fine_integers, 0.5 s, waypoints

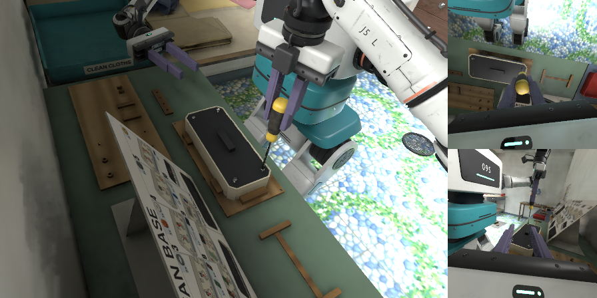R 352 -124 145, -25 97 -7, 97 25 0, 44. L 323 189 213, 0 0 -100, -24 97 0, 29. Base. Camera 672 467 583, -42 -52 -74, -83 55 9
35202,-12358,14477,-10639,-13761,-9916,4425,32299,18851,21279,-3827,31182,52,2880,0,0,0

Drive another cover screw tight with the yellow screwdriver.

35258,-12334,14448,-10646,-13759,-9917,4379,32283,18893,20875,2050,31363,76,35,-2,8,0
